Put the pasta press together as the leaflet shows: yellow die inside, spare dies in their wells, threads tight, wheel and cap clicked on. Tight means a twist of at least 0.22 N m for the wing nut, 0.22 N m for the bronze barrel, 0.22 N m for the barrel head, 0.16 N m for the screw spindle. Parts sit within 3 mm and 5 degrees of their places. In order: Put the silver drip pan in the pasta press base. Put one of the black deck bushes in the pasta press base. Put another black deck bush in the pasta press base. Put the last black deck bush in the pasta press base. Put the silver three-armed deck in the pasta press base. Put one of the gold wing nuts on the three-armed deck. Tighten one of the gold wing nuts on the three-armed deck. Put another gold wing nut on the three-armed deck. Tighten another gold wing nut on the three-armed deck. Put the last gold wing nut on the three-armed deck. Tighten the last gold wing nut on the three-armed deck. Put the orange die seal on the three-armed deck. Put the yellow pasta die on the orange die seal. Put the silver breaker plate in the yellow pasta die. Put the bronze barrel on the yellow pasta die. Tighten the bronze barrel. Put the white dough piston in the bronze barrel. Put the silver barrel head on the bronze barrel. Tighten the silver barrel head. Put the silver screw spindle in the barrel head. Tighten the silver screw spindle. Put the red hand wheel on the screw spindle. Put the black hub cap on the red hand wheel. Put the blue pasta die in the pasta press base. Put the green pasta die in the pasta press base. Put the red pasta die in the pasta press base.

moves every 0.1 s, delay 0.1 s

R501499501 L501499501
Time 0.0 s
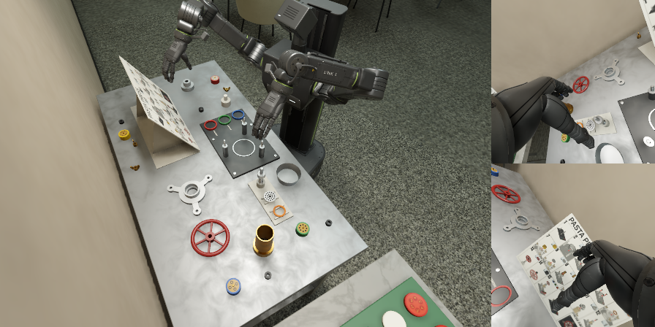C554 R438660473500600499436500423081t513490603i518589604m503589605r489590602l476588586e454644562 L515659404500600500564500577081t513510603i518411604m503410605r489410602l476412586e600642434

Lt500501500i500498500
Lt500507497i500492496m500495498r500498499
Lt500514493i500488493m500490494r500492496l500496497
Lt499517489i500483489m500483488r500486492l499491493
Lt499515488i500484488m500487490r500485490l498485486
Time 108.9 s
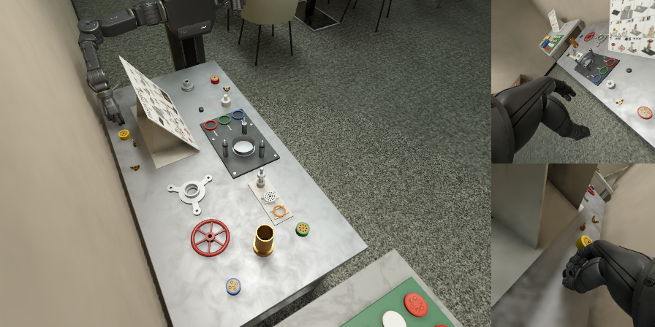C554 R356728480501600500547500412015t513526604i520553605m505554605r491534553l482533548e318670568 L487646566500600500470500595060t512497604i520424605m505425605r491466556l482467550e518616653

Rr500500498
Rr500500498l501501498
Rr500500498l500500498
hold
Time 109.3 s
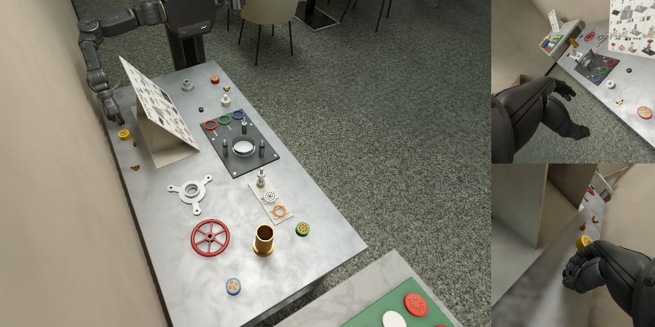C554 R356728480501600500547500412015t513525604i520553606m505553605r492533550l482533546e318670568 L487646566500600500470500595060t512497604i520424605m505425605r491466556l482467550e518616653

Rr500501498l500500498
hold
R500494501
R500485501r500501498l500501499
R500473500
R501462500
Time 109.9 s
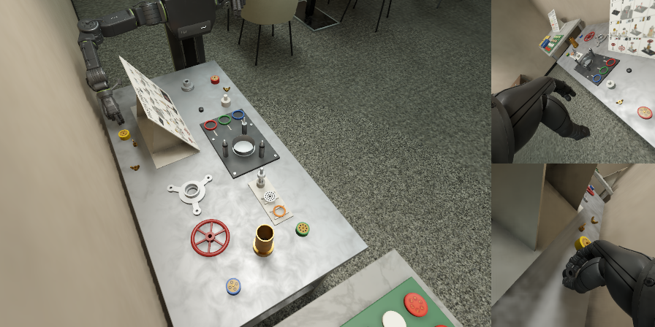C554 R356726479501600500548500412015t513525604i520553606m505553605r492535548l482534544e318670568 L487646566500600500470500595060t512497604i520424605m505425605r491466556l482467550e518616653

R501453500
R501448501
R500445501
R500443501500499500500
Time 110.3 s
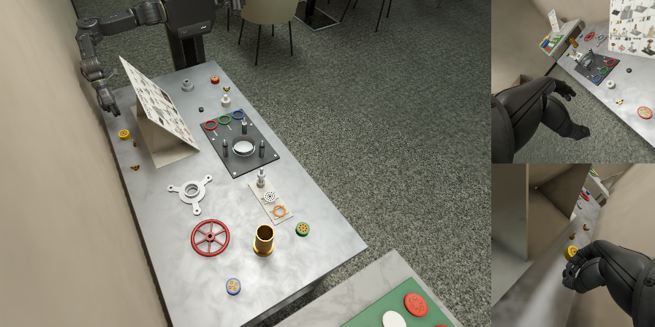C554 R356712479501600500547500412015t513526604i520553606m505553605r492535547l482534543e317668568 L487646566500600500470500595060t512497604i520424605m505425605r491466556l482467550e518616653

R499442501
R500442501
R499442501
R499442501
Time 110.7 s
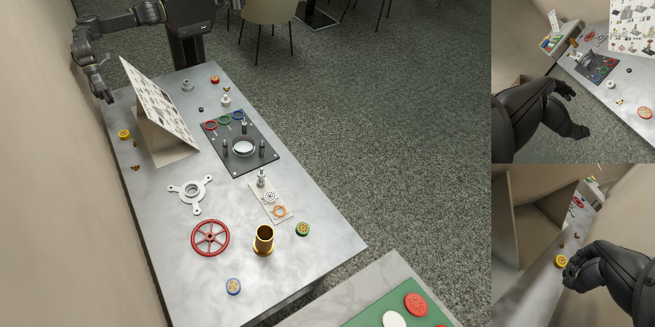C554 R356694479501600500548500412015t513526604i520553606m505553605r492535547l482534543e318665568 L487646566500600500470500595060t512497604i520424605m505425605r491466556l482467550e518616653

R498441501
R499440502e515475492
R500440503e517472492
R501439503e519467493
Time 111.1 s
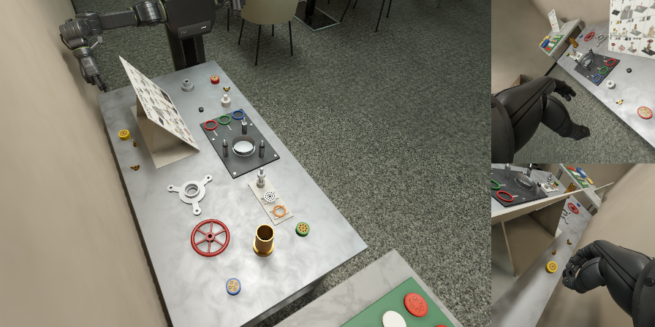C554 R355676479501600500548500412015t513526604i520553606m505553605r492535547l482534543e322659565 L487646566500600500470500595060t512497604i520424605m505425605r491466556l482467550e518616653

R507442507e518466496 L501499502
R516448513e514467500
R526457521e508472505
R536467527e504478508
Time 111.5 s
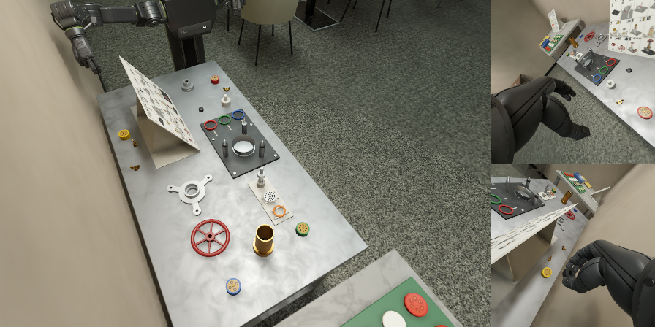C554 R359656482501600500548500412015t513526604i520553606m505553605r492535547l482534543e327647564 L488646566500600500470500595060t512497604i520424605m505425605r491466556l482467550e518616653

R542477531e500484508
R546486533e499489507
R547493533e499492505
R547499533e500494503
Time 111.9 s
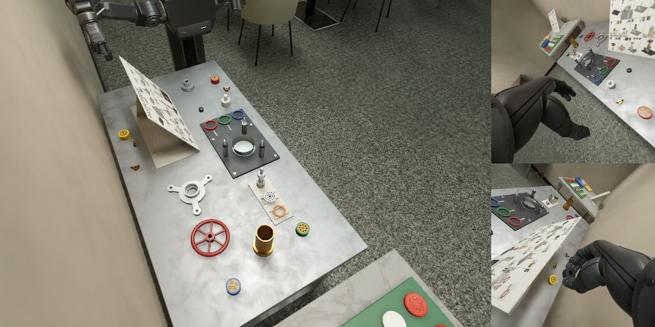C554 R371651490500600500548500412015t513526604i520553606m505553605r492535547l482534543e327643567 L488646566500600500470500595060t512497604i520424605m505425605r491466556l482467550e518616653

R548502532e502494502
R549503533
R550503533501500499500
R551502534
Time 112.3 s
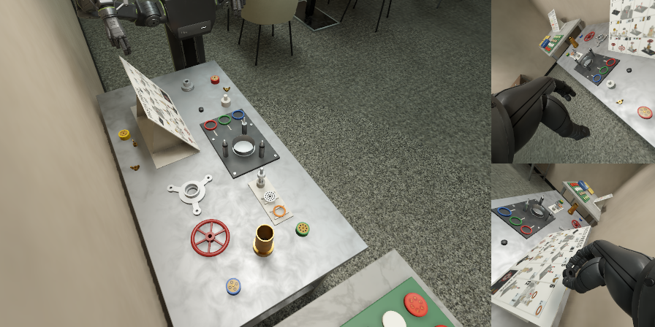C554 R386651499500600500548500412015t513526604i520553606m505553605r492535547l482534543e327641568 L488646566500600500470500595060t512497604i520424605m505425605r491466556l482467550e518616653

R550502533
R549502533e515484499
R548503533e517482499
R548503533e520480499
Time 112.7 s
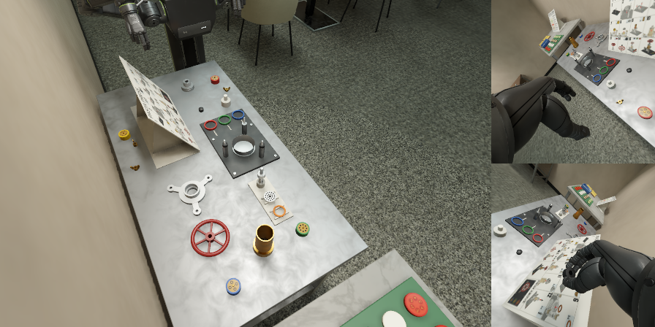C554 R404652510501600500548500412015t513526604i520553606m505553605r492535547l482534543e332636567 L488646566500600500470500595060t512497604i520424605m505425605r491466556l482467550e518616653

R546503531e521481498
R542502528
R535502523
R528501519
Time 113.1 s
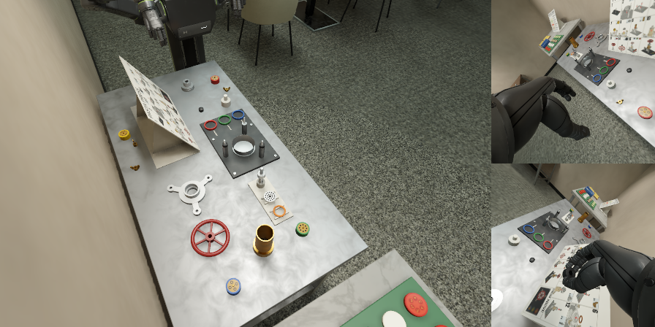C554 R416653518501600500548500412015t513526604i520553606m505553605r492535547l482534543e337631567 L488646566500600500470500595060t512497604i520424605m505425605r491466556l482467550e518616653

R519501513
Rt502512496r500501499l500501499
hold
R501499502
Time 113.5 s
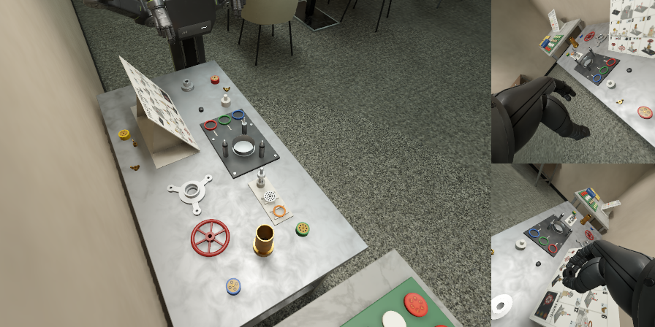C554 R422654522501600501548500412015t513526604i520553606m505553605r492536547l482535543e341629566 L488646566500600500470500595060t512497604i520424605m505425605r491466556l482467550e518616653

hold
Rt501514496m500494497
hold
B498507497
B494518492
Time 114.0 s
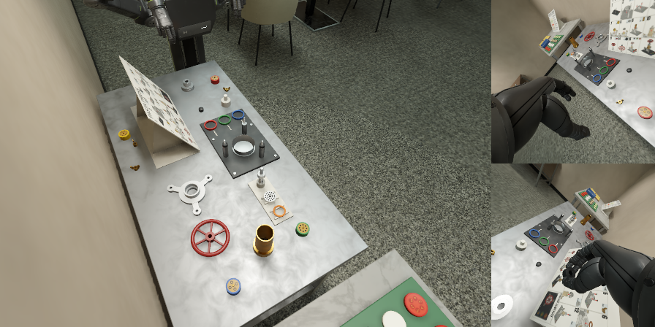C554 R422654522501600501548500412015t513526604i520553606m505553605r492536546l481535542e341629566 L488646566500600500470500595060t512497604i520424605m505425605r491466556l482467550e518616653

B490532487
B486544482
B483554478
B481560475
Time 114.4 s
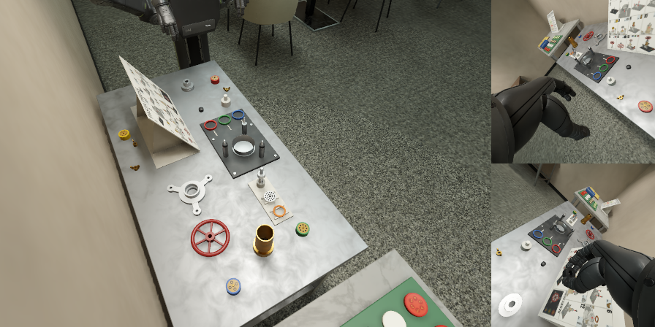C554 R426654530501600501545500411015t513526604i520553606m505553605r492536546l481535542e347628577 L493646572500600500473500596060t512497604i520424605m505425605r491466556l482467550e527617659

B481562474
B481562474
B482559476
B484552478
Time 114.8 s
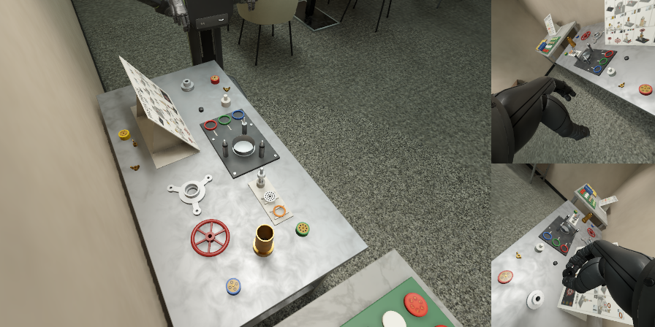C554 R436654548501600500538500408015t513526604i520553606m505553605r492536546l481535542e359629601 L505646585500600500480500598060t512497604i520424605m505425605r491466556l482467550e544616668

B487542482
B491531487
B495517493
B500507496
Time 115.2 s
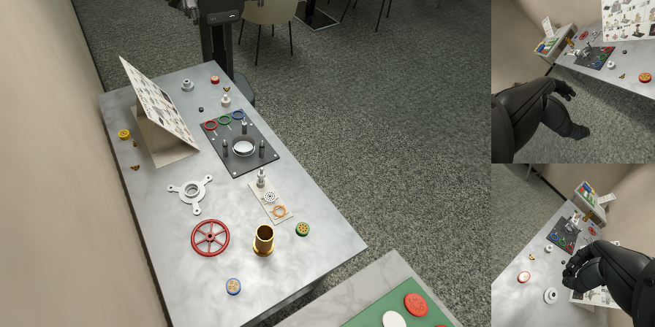C554 R444653562501600500533500406015t513526604i520553606m505553605r492536546l481535542e371629618 L516646594500600499486501599060t512497604i520424605m505425605r491466556l482467550e559616675

B506506492
B513513483
B520520472
B527527463
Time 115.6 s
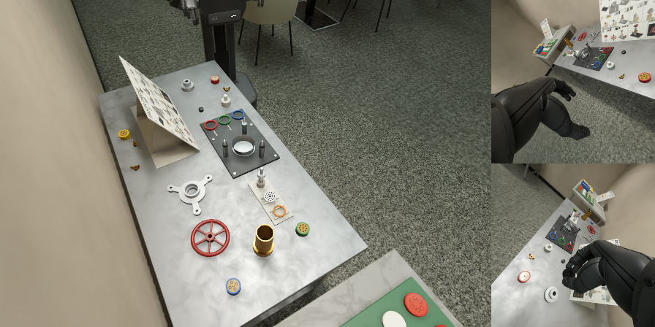C554 R443654560502600500530500405015t513526604i520553606m505553605r492536546l481535542e373629619 L515646590501600500489501599060t512497604i520424605m505425605r491466556l482467550e564616667

B534533455
B539538448
B544542441
B548545436
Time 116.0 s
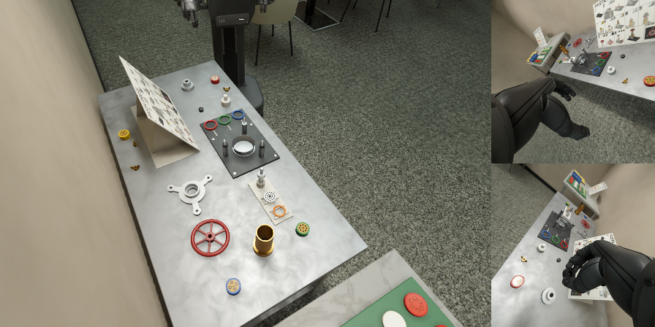C554 R443654554501600500519500402015t513526604i520553606m505553605r492536546l481535542e379629621 L519646576500600499500501600060t512497604i520424605m505425605r491466556l482467550e574616650

B551548433
B553550431
B554550430
B553549430
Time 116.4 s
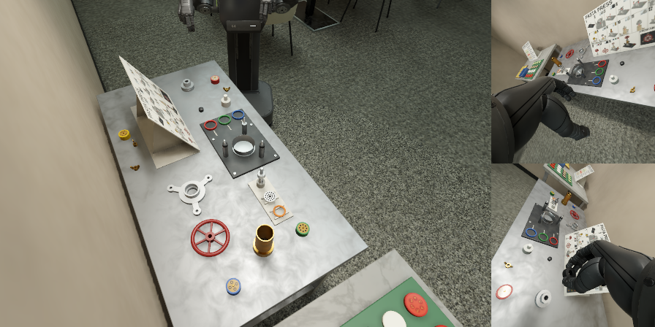C554 R441654546501600500500500400015t513526604i520553606m505553605r492536546l481535542e391629623 L519646553500600500519500598060t512497604i520424605m505425605r491466556l482467550e588616615

B551548433
B548545436
B545542441
B540538447
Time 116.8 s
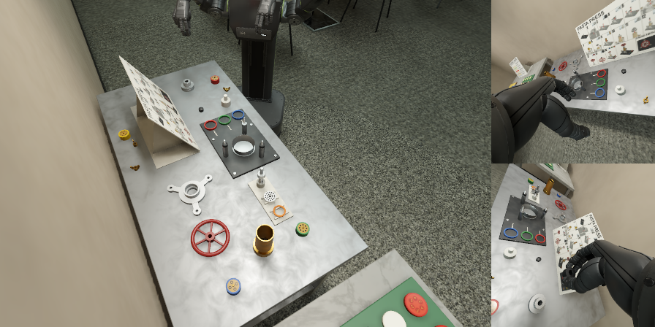C554 R437654536501600500479500402015t513526604i520553606m505553605r492536546l481535542e405629623 L515646526500600500540500592060t512497604i520424605m505425605r491466556l482467550e595616569

B534533455
B528527463
B521521472
B514514481
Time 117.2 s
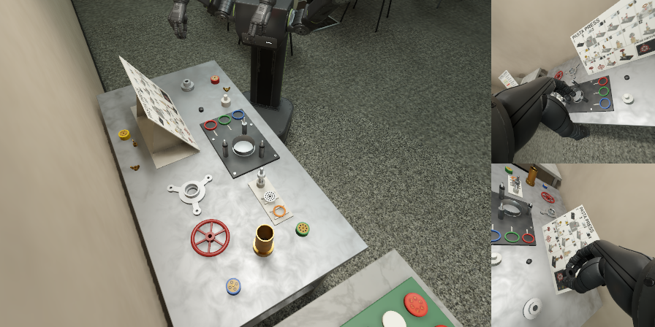C554 R434654531501600500468500405015t513526604i520553606m505553605r492536546l481535542e410629621 L510647513500600500550500587060t512497604i520424605m505425605r491466556l482467550e594616550

B506507491
B503504496
B503507495
B507515489
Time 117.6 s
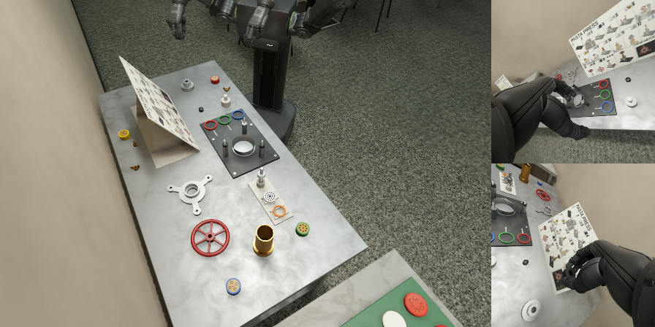C554 R432653530501600499464500407015t513526604i520553606m505553605r492536546l481535542e413629620 L508646509500600499553501585060t512497604i520424605m505425605r491466556l482467550e594616542

B510522484
B514529480
B517535476
B521541471
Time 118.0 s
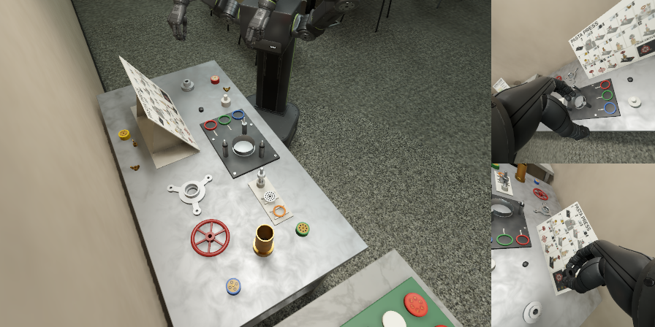C554 R434654527501600499461500408015t513526604i520553606m505553605r492536546l481535542e419628618 L509646503500600500556500583060t512497604i520424605m505425605r491466556l482467550e597617533

B524546467
B526550463
B528555460
B530559457
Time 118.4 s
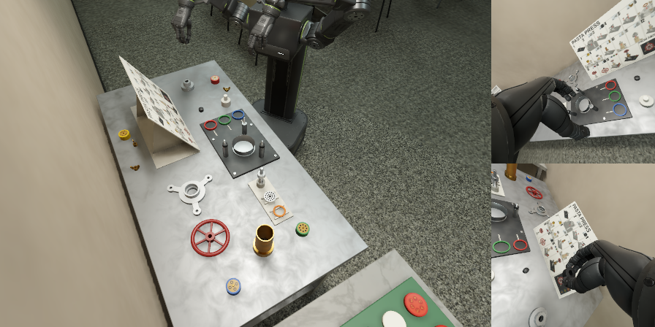C554 R439654521501600499452500412015t513526604i520553606m505553605r492536546l481535542e432629613 L511646490500600499564500577060t512497604i520424605m505425605r491466556l482467550e601616512

B533562455
B534564453
B535566452
B535568451
